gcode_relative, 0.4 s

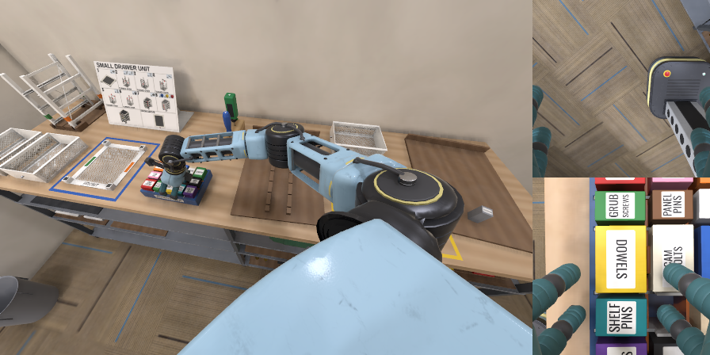R 612 -42 848, 32 24 -92, 61 -79 1, 61, tips 19 -38 131, 19 39 131, -19 37 131, -19 -37 131. L 378 427 1142, 0 0 -100, 0 -100 0, 112, tips 19 66 131, 19 -66 131, -19 -66 131, -19 66 131. Base. Head -41 53. Camera 109 -48 1398, 45 -40 -80, -66 -75 0

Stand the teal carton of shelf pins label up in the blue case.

T1 G91 G1 X-0.2 Y-0.6 Z5.4 A0.0 B0.0 C0.0 S57.2
